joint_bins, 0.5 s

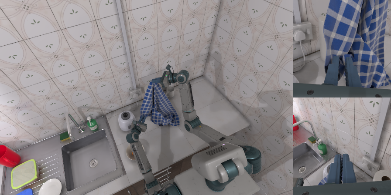R joints 60 -7 93 36 -94 -20, 748 -47 1399, 62 68 -40, 74 -67 0, 2. L joints 20 -2 104 48 -64 -41, 685 85 1108, 69 -69 -24, -71 -71 0, 11. Torso joints 857. Camera -10 277 2236, 60 -20 -77, -41 -91 -8

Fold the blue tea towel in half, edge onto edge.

159 122 115 128 129 144 4 125 123 134 137 139 122 12 128
